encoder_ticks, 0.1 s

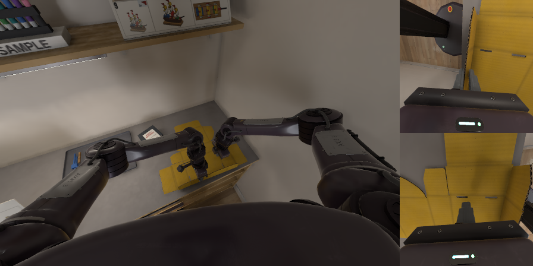R joints 68 35 -109 83 -51 -17 29, 473 -176 848, 10 3 -99, -95 -28 -10, 0. L joints 58 4 -96 71 -75 -13 78, 344 -47 866, -25 -5 -97, 94 23 -26, 11. Torso joints 886. Base. Head -9 54. Camera 129 -13 1587, 57 -9 -82, -15 -99 0
2826,2451,812,2994,1464,1856,2373,0,2712,2096,961,2851,1195,1903,2940,11,886,0,0,2048,1950,2667

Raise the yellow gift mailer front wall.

2826,2451,812,2994,1464,1856,2373,0,2711,2100,963,2852,1199,1905,2934,51,886,0,0,2048,1950,2667
